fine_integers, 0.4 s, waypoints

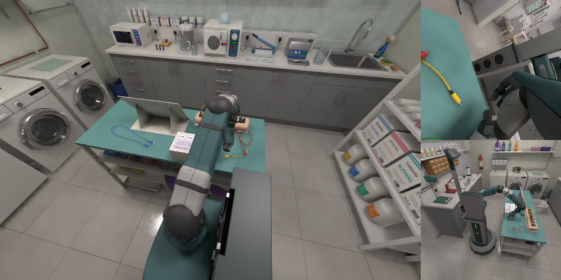R 23 -478 96, 34 10 -93, -36 93 -4, 12, tips 17 28 106, 18 66 108, 7 43 75. Base. Head -76 49. Camera -41 97 818, 16 -64 -75, -97 -25 0
2270,-47793,9614,-5164,27299,449,1206,1720,2778,10646,1751,6646,10756,659,4320,7451,0,0,0,-13204,8510

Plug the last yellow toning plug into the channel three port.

-523,-48025,5011,-3904,27693,745,1240,1793,2726,10574,1725,6561,10750,660,4323,7418,1,-1,1,-13199,8511
